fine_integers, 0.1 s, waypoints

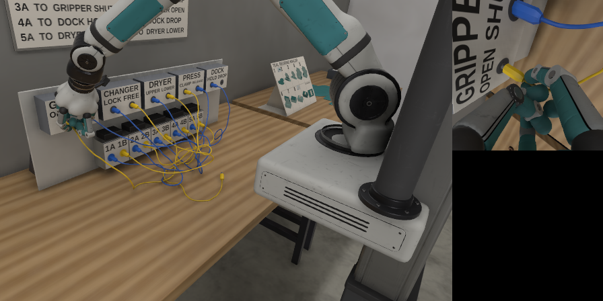R 717 267 229, 50 0 -87, -70 58 -41, 27, tips 0 29 98, 8 -3 144, 16 22 108, -5 7 145, 15 5 119. Base. Camera -81 675 593, 51 -74 -45, -80 -60 9
71653,26720,22875,-12110,23635,-3229,2682,0,2853,9822,773,-315,14436,1567,2211,10806,-545,666,14468,1470,477,11860,0,0,0

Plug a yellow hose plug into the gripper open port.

72644,26626,22974,-12030,23737,-3214,1199,0,2787,10040,-260,43,13767,1562,2221,10823,145,-160,13857,1650,513,11607,-10,-1,0
